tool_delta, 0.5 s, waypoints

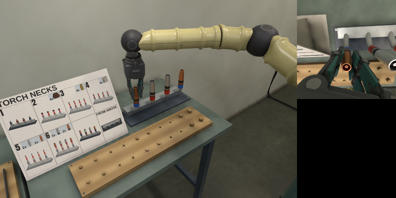R -66 507 763, 0 100 0, 96 0 26, 22. Camera 643, -1 58 81, 100 2 0

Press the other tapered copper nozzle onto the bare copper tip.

R500500497500500500517
